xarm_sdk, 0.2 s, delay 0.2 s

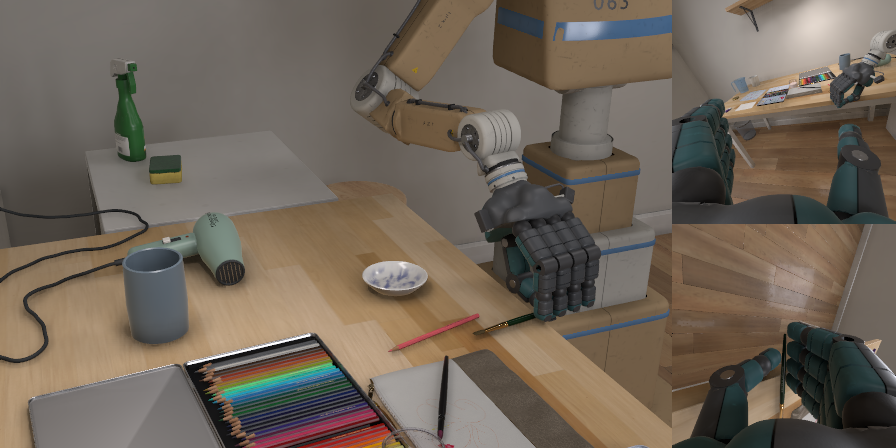R 518 -401 13, 63 11 -77, 75 18 63, 7, tips 0 -18 181, 43 15 184, 14 15 184, -14 15 184, -43 15 184. L 662 25 207, 25 -96 -15, -94 -20 -27, 156, tips 0 97 180, 43 -93 183, 14 -93 183, -14 -93 183, -43 -93 183. Camera 1415 -1050 588, -87 30 -39, 34 94 -1
right.set_servo_cartesian([517.7, -400.7, 13.1, 140.6, 1.9, 101.9])
right.set_gripper_position(39)
right.move_thumb(0.0, -18.1, 180.6)
right.move_index(42.7, 14.9, 183.7)
right.move_middle(14.2, 14.9, 183.7)
right.move_ring(-14.2, 14.9, 183.7)
right.move_little(-42.7, 14.9, 183.7)
left.set_servo_cartesian([661.8, 24.9, 206.6, -119.8, -72.1, -136.8])
left.set_gripper_position(850)
left.move_thumb(0.0, 96.6, 180.2)
left.move_index(42.7, -93.4, 183.4)
left.move_middle(14.2, -93.4, 183.4)
left.move_ring(-14.2, -93.4, 183.4)
left.move_little(-42.7, -93.4, 183.4)

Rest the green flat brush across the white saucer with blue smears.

right.set_servo_cartesian([519.3, -400.3, 11.2, 140.6, 1.9, 101.9])
right.set_gripper_position(2)
right.move_thumb(0.0, -13.8, 180.6)
right.move_index(42.7, 8.2, 183.8)
right.move_middle(14.2, 10.7, 183.8)
right.move_ring(-14.2, 9.8, 183.7)
right.move_little(-42.7, 11.2, 183.3)
left.set_servo_cartesian([661.5, 24.9, 206.7, -119.5, -72.1, -137.0])
